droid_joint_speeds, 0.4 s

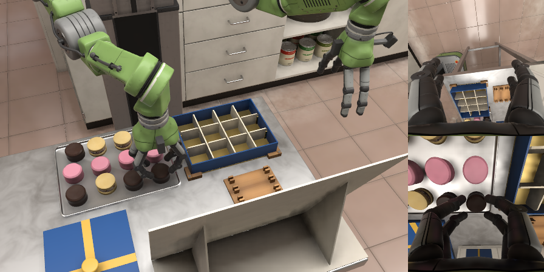R joints -22 -10 59 60 126 140 55, 473 -41 929, 0 0 -100, -5 100 0, 33, tips 18 -25 146, 18 23 146, -18 23 146, -18 -25 146. L joints 29 -14 84 47 72 -161 -144, 447 401 1035, 0 0 -100, 99 -13 0, 126, tips 19 73 147, 18 -74 146, -18 -74 146, -18 74 146. Torso joints 779. Base. Camera 1014 -100 1630, -64 19 -75, 28 96 1

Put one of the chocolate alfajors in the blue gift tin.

[0.00, 0.03, -0.13, 0.02, 0.09, -0.12, 0.09, 0.73, 0.000, 0.000, 0.000, 0.000, 0.006, 0.001, 0.000, 0.006, 0.001, 0.000, 0.000, 0.000, 0.00, 0.00, 0.00, 0.00, 0.00, 0.00, 0.00, 0.00, 0.000, 0.000, 0.000, 0.000, 0.000, 0.000, 0.000, 0.000, 0.000, 0.000, 0.000, 0.000, 0.000, 0.000, 0.000, 0.000]
